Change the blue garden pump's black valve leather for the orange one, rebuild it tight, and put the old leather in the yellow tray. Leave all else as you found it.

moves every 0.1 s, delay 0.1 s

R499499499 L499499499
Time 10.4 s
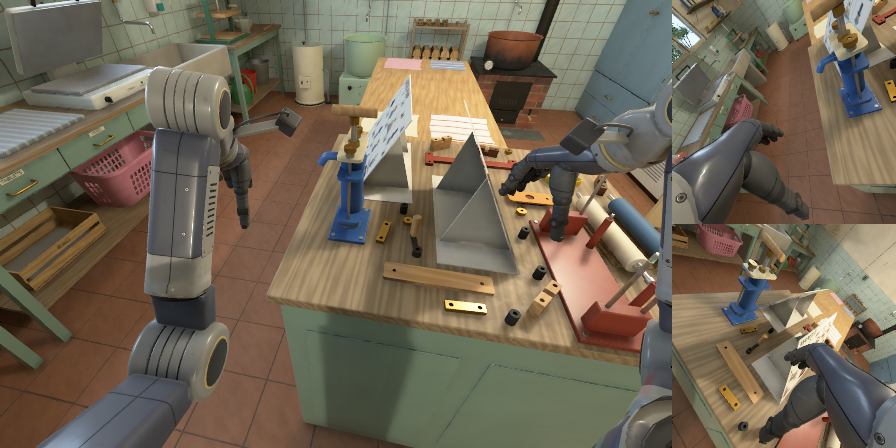C540 R581578349500600500479500598096t515488623i521606624m504606625r487607622l472604602e610593293 L464583362500600500521500402096t515512623i521394624m504394625r487393622l472396602e456597297 E488540

R499497499 L499498499
R499492498e500493500 L499493498e500493500
R499485498e500486500 L499486498e500486500
R499479498e500481501 L499479498e500480500
R499475498e500477502 L499475498e500476502
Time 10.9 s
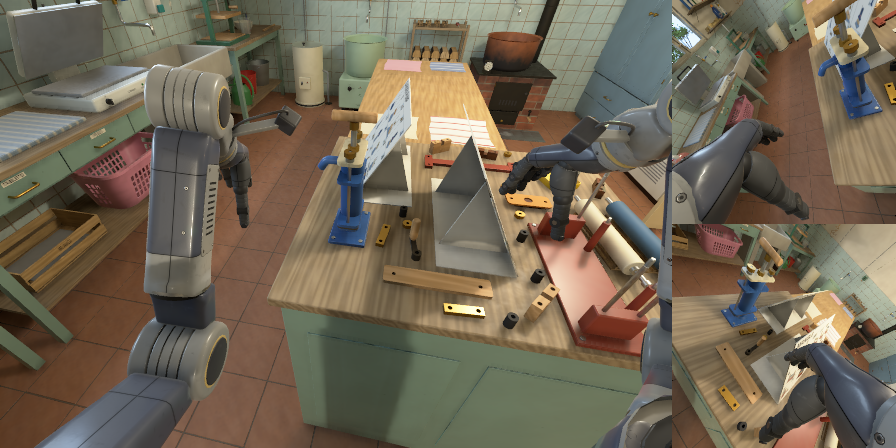C540 R581577349500600500479500598096t515488623i521606624m504606625r487607622l472604602e610593293 L464583362500600500521500402096t515512623i521394624m504394625r487393622l472396602e456597297 E488540

R499475499e500477502 L500475499e500476502
R500478499e499479501 L500478499e500479501
R500479499e499480500 L499480499e500480500
R499479499e499480500 L499480498e500480499
R499478498e500479500 L499478498e500479500
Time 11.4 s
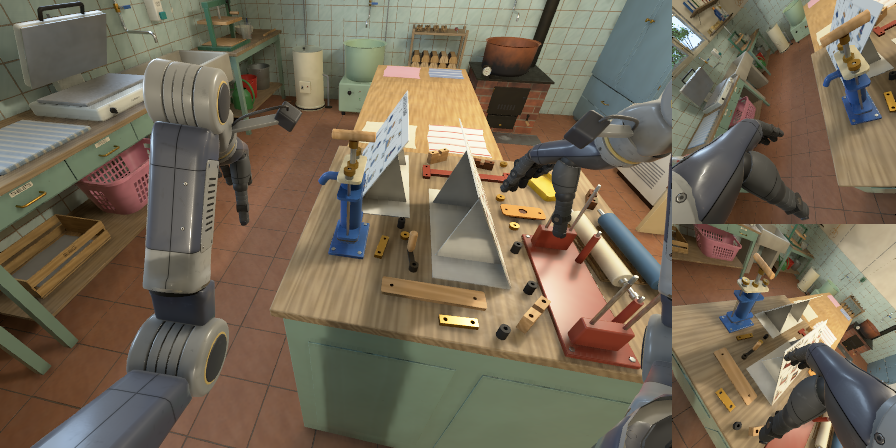C540 R581576349500600500479500598096t515488623i521606624m504606625r487607622l472604602e610592294 L464581362500600500521500402096t515512623i521394624m504394625r487393622l472396602e456596298 E488540

R499479498e500480500 L499478499e500479500
R499478499e500480500 L499478499e500479500
R499479499e499480500 L499479499e500479500
R499478498e499479501 L499478498e500479500
R499478498e500479500 L499479498e500479500
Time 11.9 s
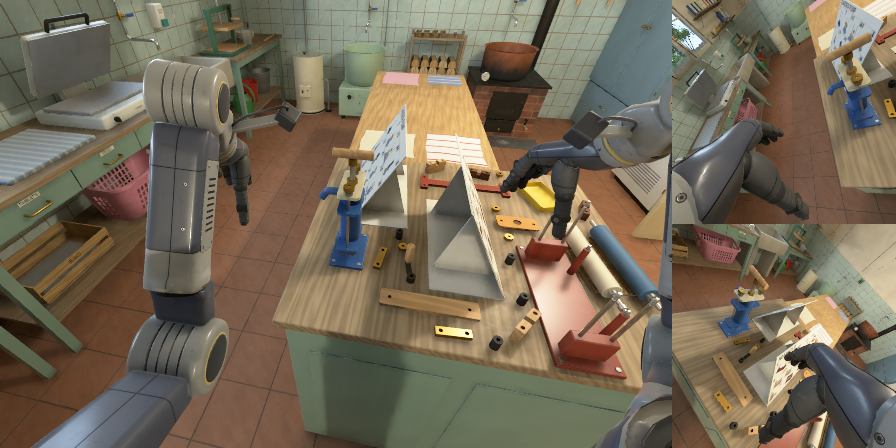C540 R581576349500600500479500598096t515488623i521606624m504606625r487607622l472604602e610591293 L464581362500600500521500402096t515512623i521394624m504394625r487393622l472396602e456595298 E488540

R499482499e500482499 L499482498e500482499
R499488499e499488498 L499489499e500488498
L499495499
hold
hold
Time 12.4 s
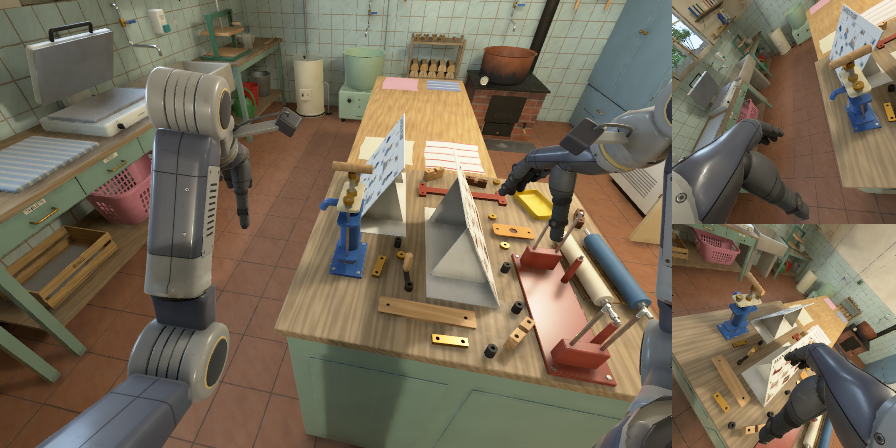C540 R581578349500600500479500598096t515488623i521606624m504606625r487607622l472604602e610592293 L464583362500600500521500402096t515512623i521394624m504394625r487393622l472396602e456597297 E488540

hold
hold
hold
L498498499501500500500
R499499498 L495496500502501501500
L491493502504501502500e490499501
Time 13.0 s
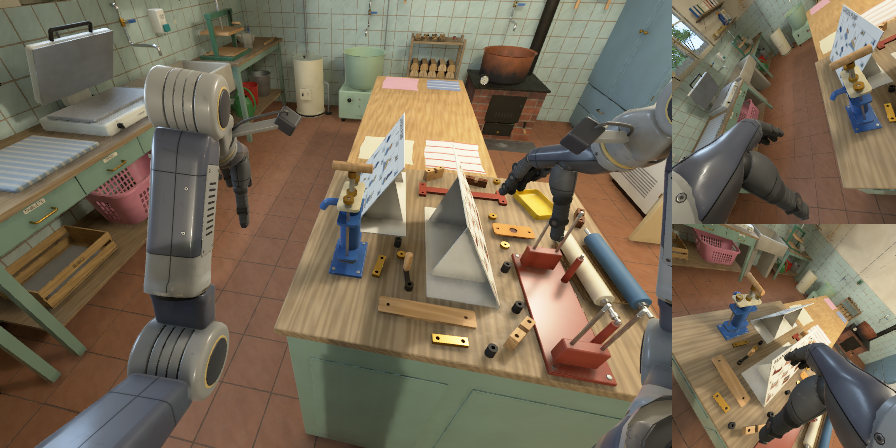C540 R581577349500600500479500598096t515488623i521606624m504606625r487607622l472604602e610592293 L463582362500600501521501402096t515512623i521394624m504394625r487393622l472396602e456596297 E488540

L486489503507501503500e485499501
L482485504509502504500e481498501
L480483504510503506500e477498501
L477480505511504508500e473497500
L475478504512505509500e470497498
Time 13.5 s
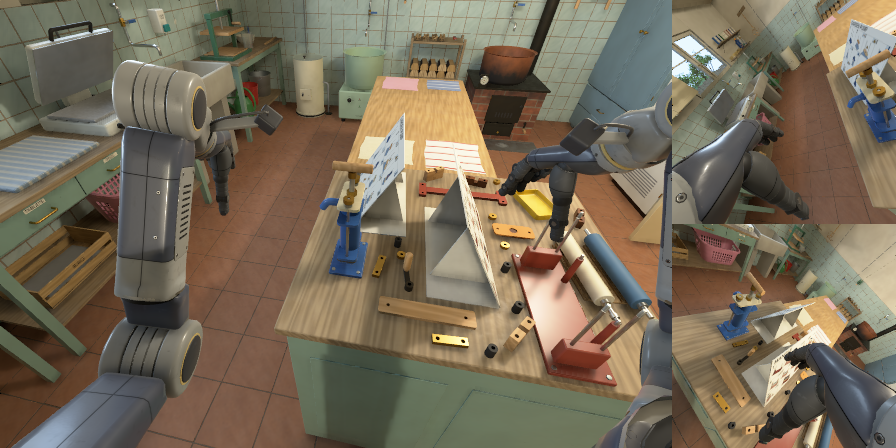C540 R581578349500600500479500598096t515488623i521606624m504606625r487607622l472604602e610592293 L455575365491598515517517403096t515512623i521394624m504394625r487393622l472396602e448596297 E488540

L474476502513505510500e466497496
L474477500513506512500e462497494
L475478499513507514500e459496491
L476480496512507514500e458496487
L477483493511507513500e456496483
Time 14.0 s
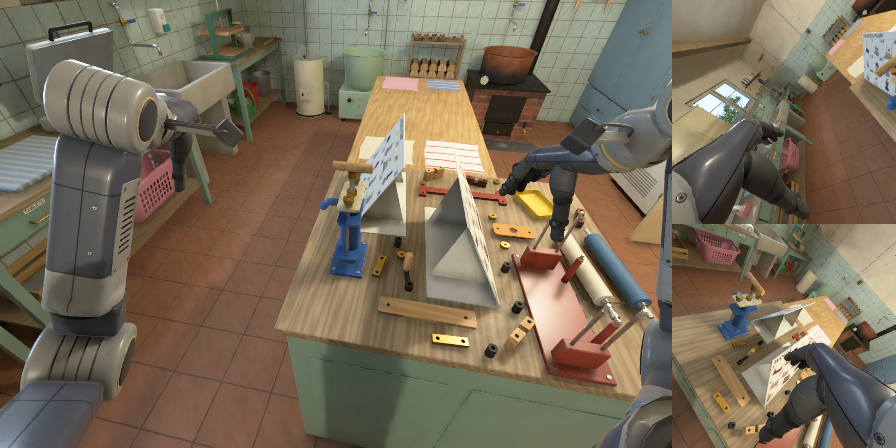C540 R581578349500600500479500598096t515488623i521606624m504606625r487607622l472604602e610593293 L441563367472588539499541409096t515512623i521394624m504394625r487393622l472396602e428594295 E488540

L477488490509507511500e456495479
L476493487506506508500e456494475
L476496485505505505500e456492470
L476501482503505503500e457492466
L477507480501505502500e460492462
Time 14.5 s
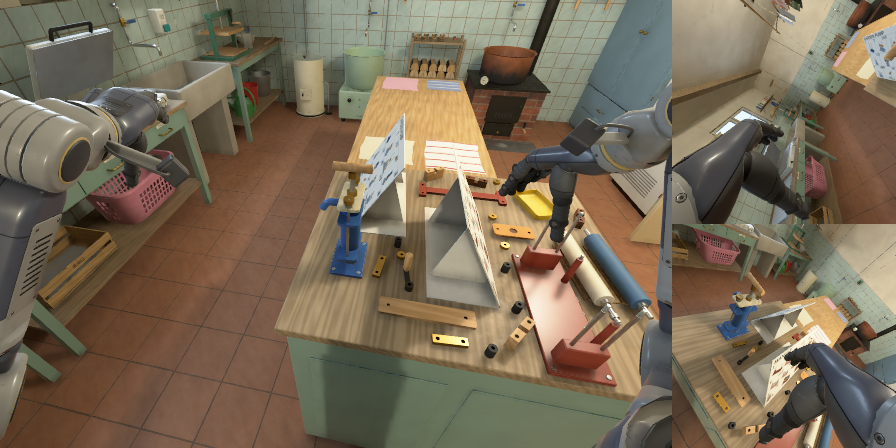C540 R581578349500600500479500598096t515488623i521606624m504606625r487607622l472604602e610593293 L428558362464576554481551416096t515512623i521394624m504394625r487393622l472396602e404591282 E488540

L479512478499504502500e463492458
L482516475497504501500e467490456
L483521473496504499500e471492452
L485524471495504497500e476492450
L487526469494503495500e481491450
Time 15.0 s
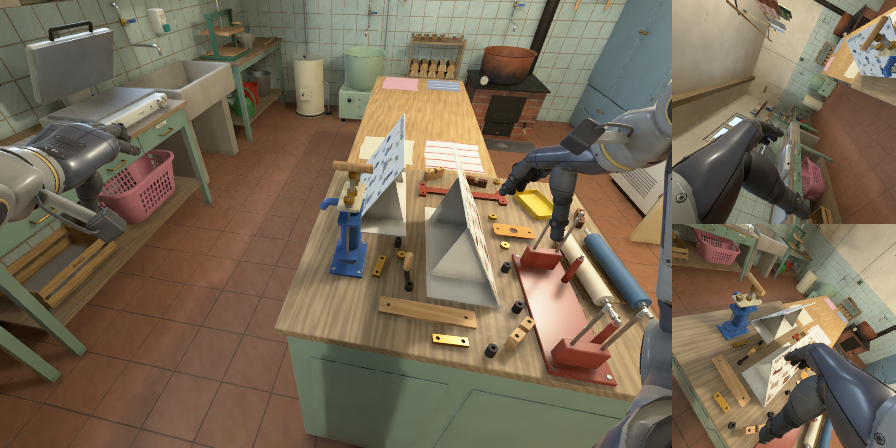C540 R581578349500600500479500598096t515488623i521606624m504606625r487607622l472604602e610593293 L418567350467577554474547416096t515512623i521394624m504394625r487393622l472396602e385587258 E488540

L488528468493502494500e486491451
L490528468492501493500e490491453
L493527468492501492500e493491453
L495526467492500491500e497492455
L497525468493499491500e500493457
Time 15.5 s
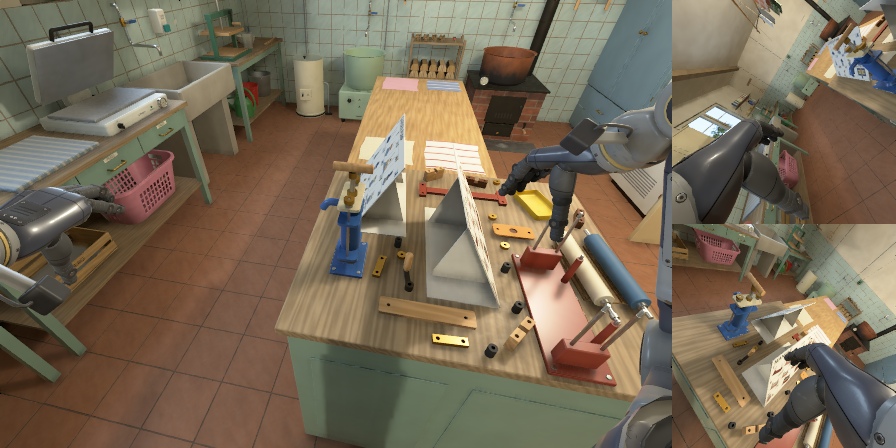C540 R581578349500600500479500598096t515488623i521606624m504606625r487607622l472604602e610593293 L414583332479587544476539411096t515512623i521394624m504394625r487393622l472396602e378582231 E488540

L499522470494499490500e503492461
L500520472494498490500e504493464
L501517475494498491500e505494470
L502514478495498492500e505495473
L502511481497498492500e507495478
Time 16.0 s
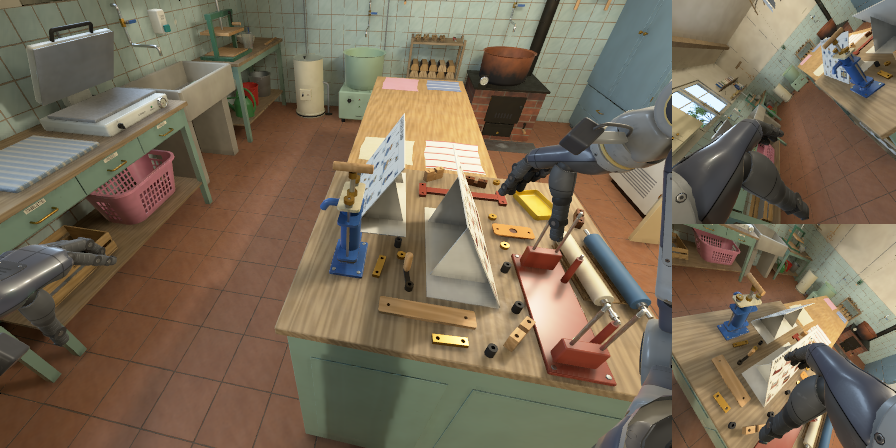C540 R581578349500600500479500598096t515488623i521606624m504606625r487607622l472604602e610593293 L414594318492594534485533407096t515512623i521394624m504394625r487393622l472396602e380579210 E488540

L502509484497498493500e506496483
L502506488498498495500e504497487
L502504491498499496500e503498492
L501502494499499498500e502499496
Le500499497
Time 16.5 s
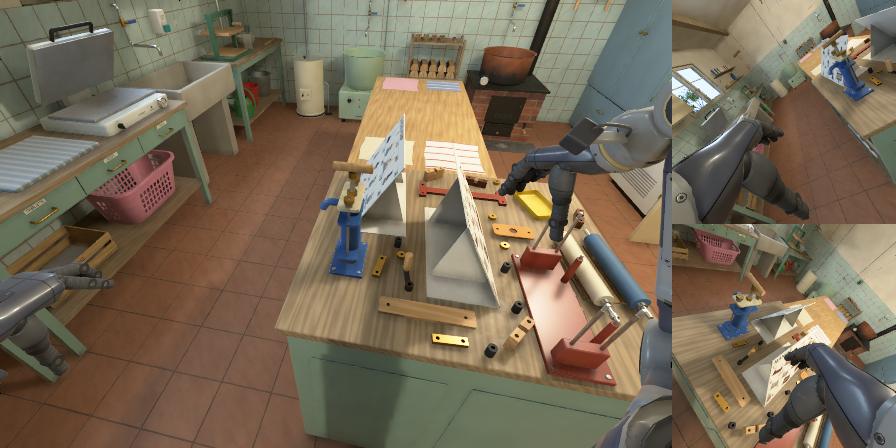C540 R581578349500600500479500598096t515488623i521606624m504606625r487607622l472604602e610593293 L416599311502596529492529405096t515512623i521394624m504394625r487393622l472396602e383578201 E488540

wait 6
L500499498
hold
hold
hold
R500500499
R498504499502499499500e502503494
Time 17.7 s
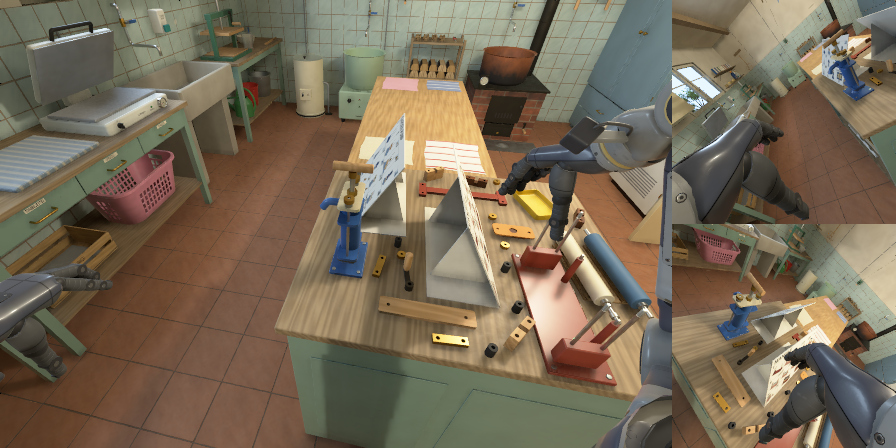C540 R581577349500600500479500598096t515488623i521606624m504606625r487607622l472604602e610592293 L416598310502596529492529405096t515512623i521394624m504394625r487393622l472396602e383577200 E488540

R494512500505497498500e505508485
R489520499507495498500e508514476
R481526496508493499500e508517471
R472530492510490501500e506519465
R464530488510488503500e505521461
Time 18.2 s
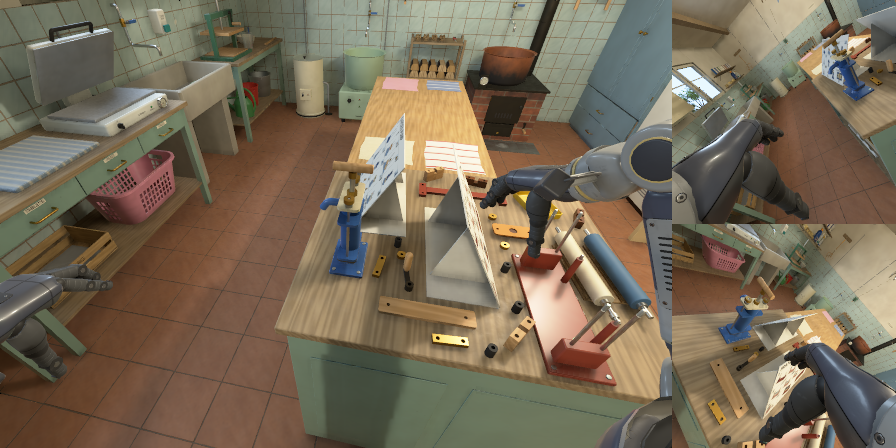C540 R575587349502599511470490595096t515488623i521606624m504606625r487607622l472604602e613598284 L416599310502596529492529405096t515512623i521394624m504394625r487393622l472396602e383577200 E488540

R459526483509487506500e502519463
R459519481508488508500e499517467
R465512482507490508500e497514474
R476506487505494506500e497510483
R489502493502497503500e499505492
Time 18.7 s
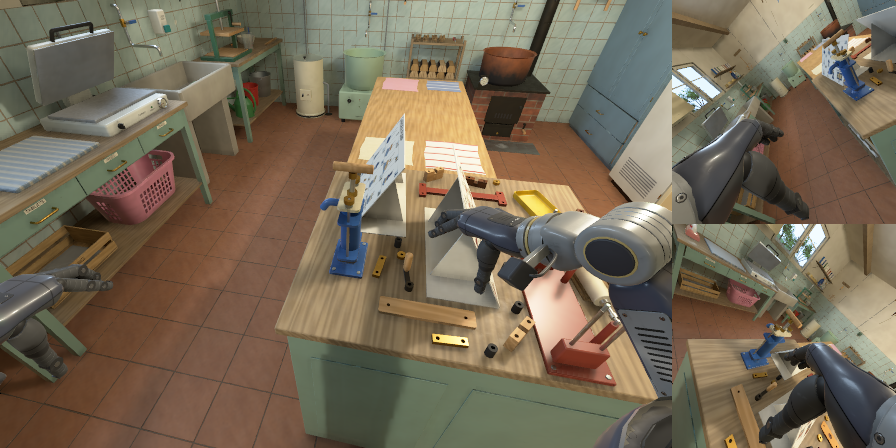C540 R554599342488596525453472584096t515488623i521606624m504606625r487607622l472604602e614607266 L416599310502596529492529405096t515512623i521394624m504394625r487393622l472396602e383577200 E488540

hold
hold
R501499499500500501500
hold
B501503497
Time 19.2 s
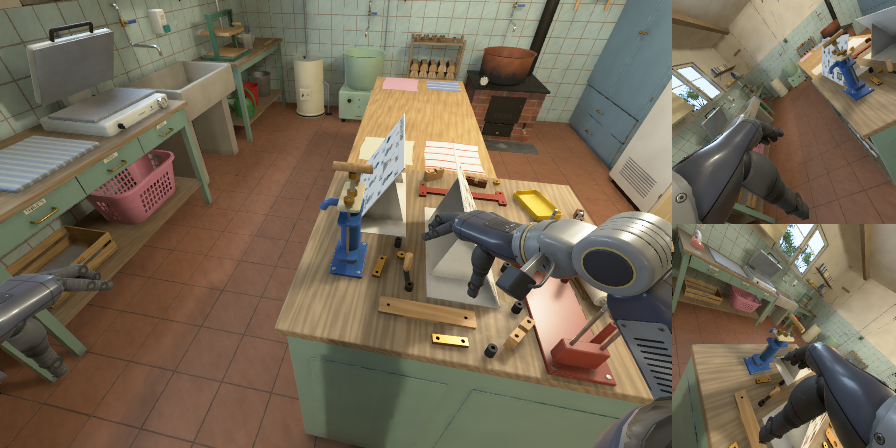C540 R552599341485596526453470583096t515488623i521606624m504606625r487607622l472604602e613609264 L416599310502596529492529405096t515512623i521394624m504394625r487393622l472396602e383577200 E488540

B504512490
B509523479
B514534469
R493499500 B518544461
B521552455
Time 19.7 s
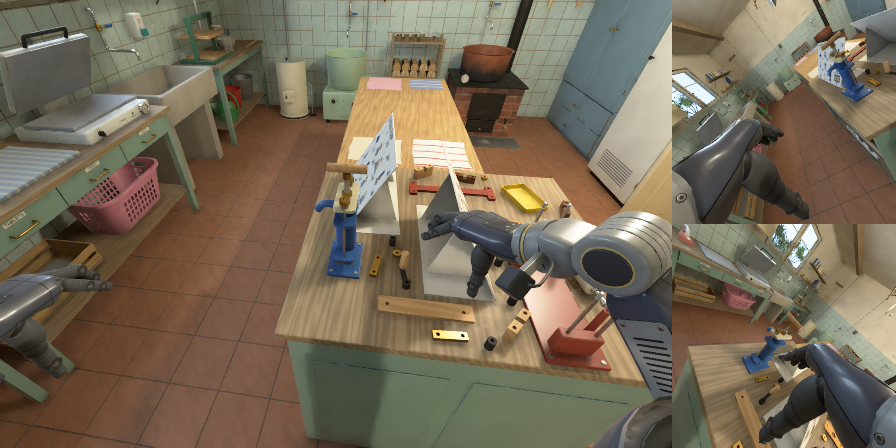C540 R552599341485595526453470583096t515488623i521606624m504606625r487607622l472604602e611609265 L415598310502596530492530405096t515512623i521394624m504394625r487393622l472396602e381577200 E488540

B523556450
B524558448
B524558447
B524556449
B522551453
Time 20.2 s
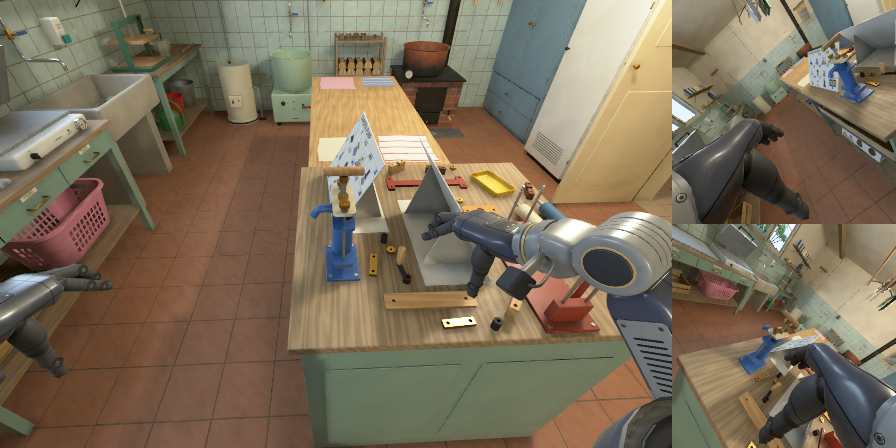C540 R553599341485596526453470583096t515488623i521606624m504606625r487607622l472604602e616609266 L416599310502596529492530405096t515512623i521394624m504394625r487393622l472396602e387577197 E488540

B518545460
B514536468
B510526477
B506514487
B502506494
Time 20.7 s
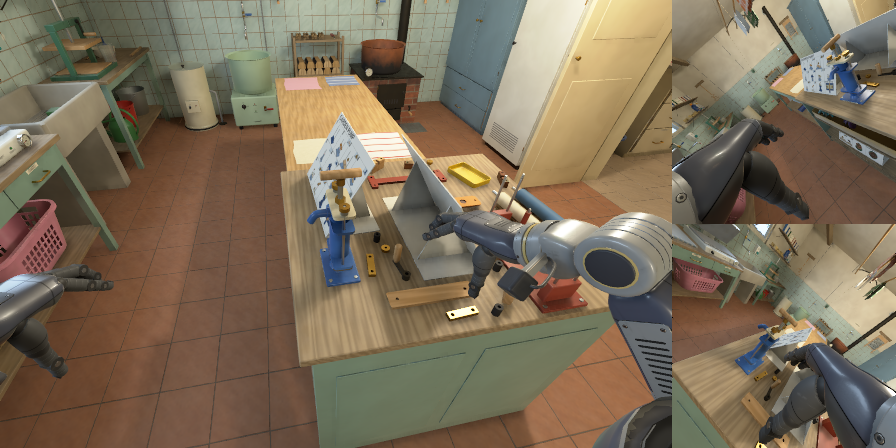C540 R553598341486596526453471583096t515488623i521606624m504606625r487607622l472604602e616609264 L416599310503596529492529405096t515512623i521394624m504394625r487393622l472396602e386577199 E488540

B500504494
B499509489
B500515482
L495501499500500499500 B500522475
B501527468
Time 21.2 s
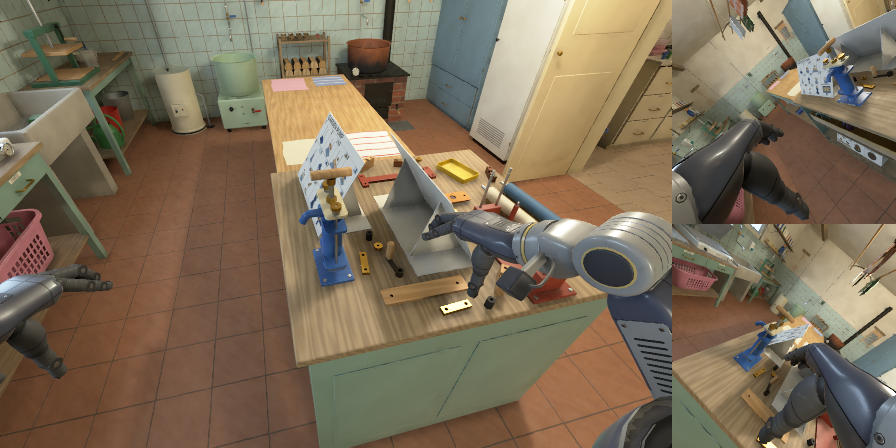C540 R552599341485595526453470583096t515488623i521606624m504606625r487607622l472604602e613609265 L415598310502596529492529405096t515512623i521394624m504394625r487393622l472396602e383577199 E488540

B501532462
B502536456
B502541450
B502545445
B502549440
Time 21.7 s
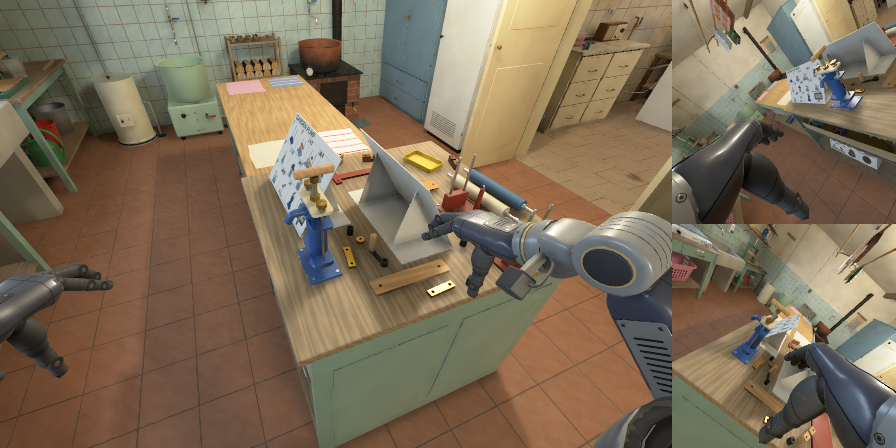C540 R552599341485596526453470583096t515488623i521606624m504606625r487607622l472604602e614609267 L415599310502596529492529405096t515512623i521394624m504394625r487393622l472396602e385577198 E488540

B503553436
B504557432
B504560428
B504562424
B505564421
